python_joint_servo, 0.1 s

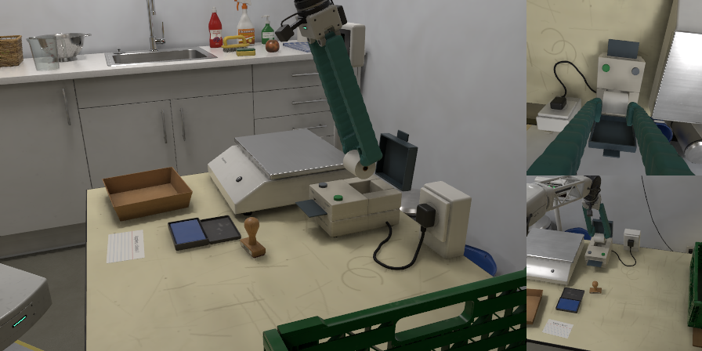R joints -31 24 86 6 50 -16, 874 528 181, 26 25 -93, -70 71 -1, 55. Torso joints 180. Camera 1142 -459 521, -42 83 -37, 89 45 -3
arm.servo_j([-0.543, 0.414, 1.495, 0.100, 0.878, -0.285])
arm.gripper.move(0.055)
torso.move(0.180)

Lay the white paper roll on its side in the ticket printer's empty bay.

arm.servo_j([-0.549, 0.440, 1.496, 0.121, 0.834, -0.303])
arm.gripper.move(0.052)
